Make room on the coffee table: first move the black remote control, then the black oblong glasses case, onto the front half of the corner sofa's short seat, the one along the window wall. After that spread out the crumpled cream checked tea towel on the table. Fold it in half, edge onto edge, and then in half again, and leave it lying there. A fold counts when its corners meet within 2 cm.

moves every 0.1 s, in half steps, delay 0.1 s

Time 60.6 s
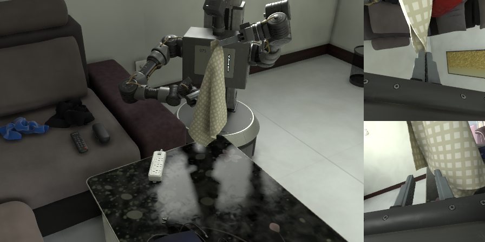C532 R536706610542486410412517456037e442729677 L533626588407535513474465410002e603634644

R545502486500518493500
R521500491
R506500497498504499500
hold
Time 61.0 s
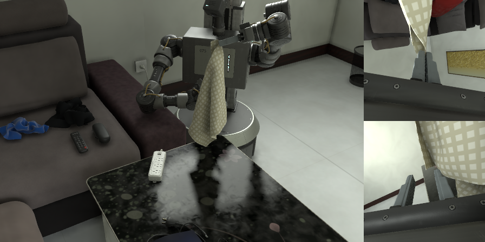C532 R542706608534485407409520463037e456736675 L533626588407535513474465410002e603634644

hold
hold
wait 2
R501498494
R503496486
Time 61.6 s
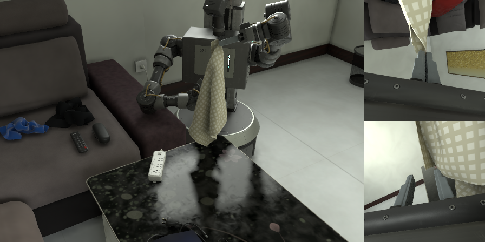C532 R542706608534484407409520463037e456736675 L533626588407535513474465410002e603634644

R507494476
R508492466
R511492460
R510492462
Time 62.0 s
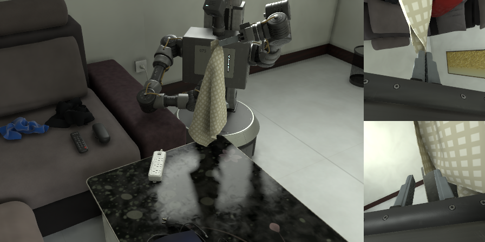C532 R544705601534484407409520463037e457733672 L533626588407535513474465410002e603634644

R507494472
R504496481
R502498492
hold
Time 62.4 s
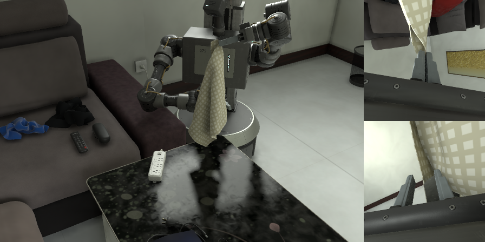C532 R545704597534484407409520463037e458731671 L533626588407535513474465410002e603634644

hold
R500500500500500500463
hold
hold
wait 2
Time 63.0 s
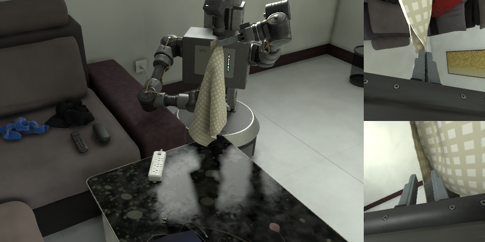C532 R545704597534484407409520463012e458731671 L533626588407535513474465410002e603634644

hold
hold
hold
hold
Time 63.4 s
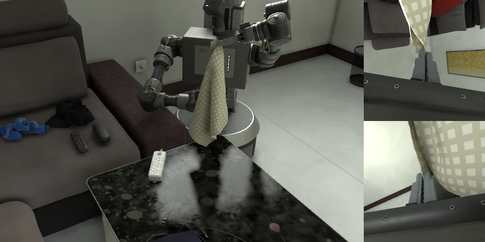C532 R545704597534484407409520463002e458731671 L533626588407535513474465410002e603634644

hold
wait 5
Le515500497
Le528502495
R499498502 L501498498502498501500e531504495
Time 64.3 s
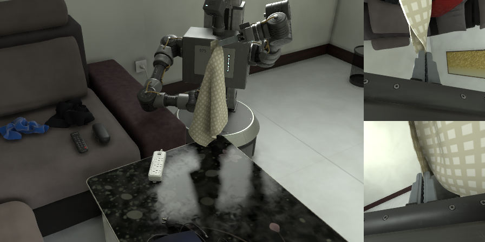C532 R545704597534484407409520463002e458731671 L533626588407535513474465410002e606634643

R492492507502500501500 L502498497503494502500e525504496
R483482513502500504500 L502498492505488503500e523504497
R470472524503500506500 L505496487510480503500e524506495
R458464533505500507500 L507496479517472503500
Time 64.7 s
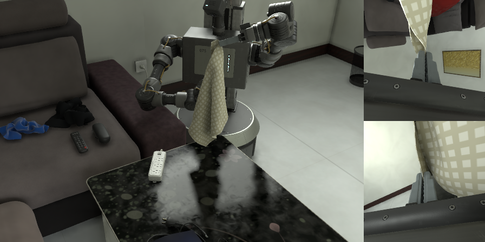C532 R542701600534486407409518464002e454728671 L534626586406533507482468407002e610635642

R450456538507500508500 L508496477520466502500e534516489
R451452537507500511500 L509498475519466504500e547526483
R457456531508500514500e430420510 L510498474516468504500e543532481
R460458526509500512500e432392510 L508500470515470506500e532532481
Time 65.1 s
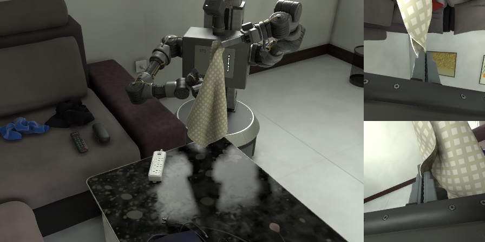C532 R533693606535492407408514464002e444721673 L535626582405531491502479402002e616638640

R460462521509500512500e442368508 L503498471515472506500e523528483
R461466517508502514500e459352511 L504498470514474508500
R464470511510502515500e478358510 L501500470513476510500
R458466508513502517500e489360519 L500504463515474511500
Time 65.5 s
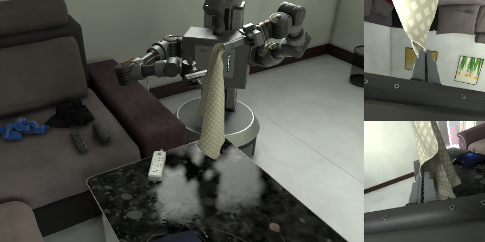C532 R524683611535500406406506465002e431690676 L536626575407528474524492403002e622646636

R450458506516502521500e490366526 L500504456518470513500
R446452506517504523500e489374535 L498506451519468515500
R445450503517504523500e491388541 L497506450519466515500
R450454499518504524500e493410540 L497510445518466517500
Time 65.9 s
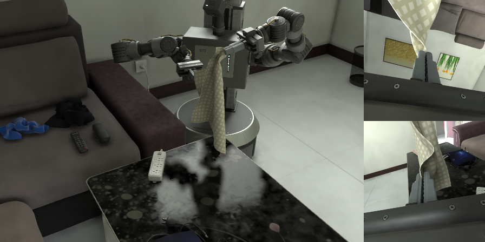C532 R514674612532515407406496467002e428666682 L536627565412523458545507411002e622651633

R452452495517502526500e494426538 L493512443516466516500
R456454489517502526500 L493516440516468516500
R457454482518502529500 L495522437517468519500
R462460474518502529500 L495528433516468521500
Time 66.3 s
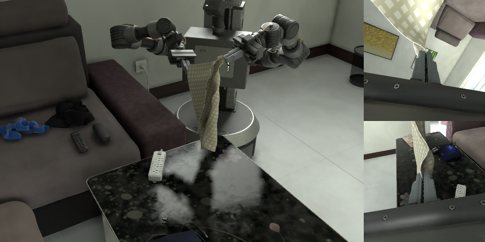C532 R504665610526532409407482467002e428653689 L534630553421519441562524425002e618656631

R466464462520502530500 L492534429513468521500
R470470448521502533500e549440503 L489540422513468521500
R472472440521502535500e566432501 L487548419512468523500
R474476432520502534500e582440489 L485552418509470524500
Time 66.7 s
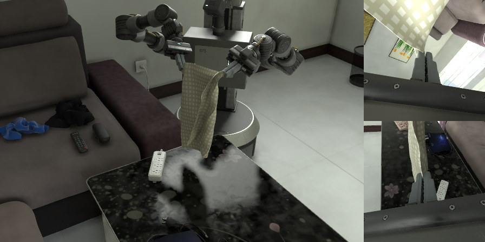C532 R498658600516550415413467464002e438641690 L532638537434515427572541444002e611663628

R473480427520502534500 L484558415508470523500
R475488423519502532500 L483562417507474520500
R477494427515502530500e613468475 L482560423504480516500
R483498442510502522500e597478480 L485548441502486513500
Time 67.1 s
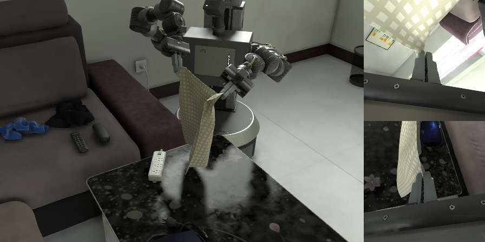C532 R493656586503564423421455459002e458633685 L529651521445511417573554459002e597669627

R488496461505502515500 L488532461499490509500
R493498480502502508500 L493514480
hold
L501498498500498500500
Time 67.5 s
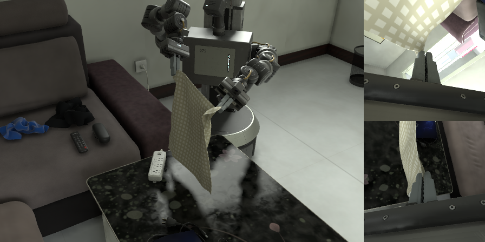C532 R491655580498566425424450458002e468631683 L527655515448508415573557462002e589669629

L502498501
hold
hold
hold
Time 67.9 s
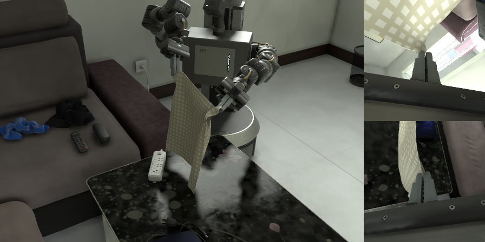C532 R491655580498566425424450458002e468631683 L528655515449509414573557463002e589669629

hold
L500500500
hold
hold
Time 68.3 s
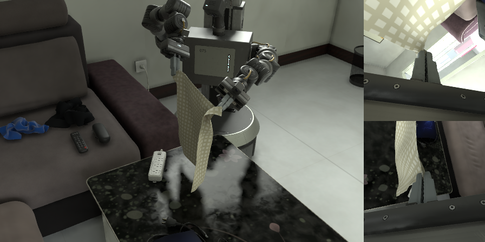C532 R491655580498566425424450458002e468632683 L528655515449509414573557462002e589669629

hold
hold
hold
hold
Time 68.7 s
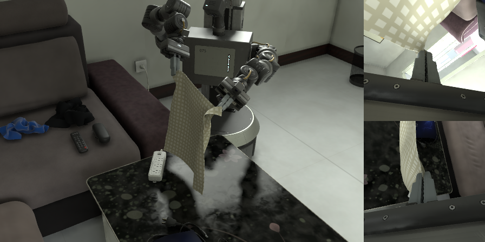C532 R491655580498566425424450458002e468632683 L528655515449509414573557462002e589669629

hold
hold
hold
hold
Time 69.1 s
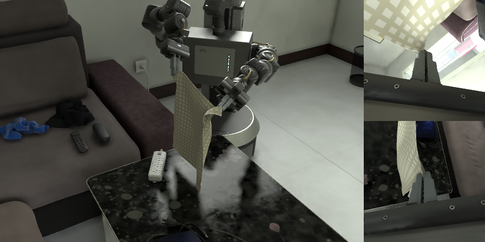C532 R491655580498566425424450458002e468632683 L527655515449509414573557462002e589669629

hold
hold
hold
hold
